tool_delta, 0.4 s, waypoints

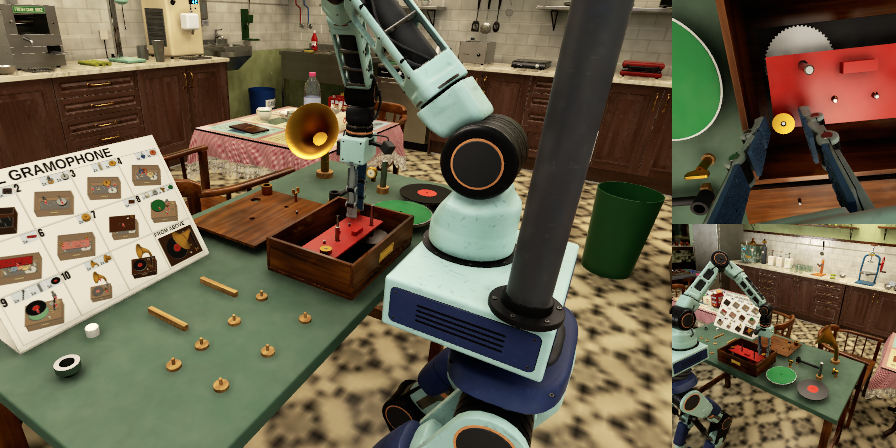R 62 438 1050, 0 100 0, -38 0 -92, 39. Base. Camera 530, 1 42 91, 100 -3 0

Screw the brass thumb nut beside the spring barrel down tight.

R501499499500500444500 B500500500
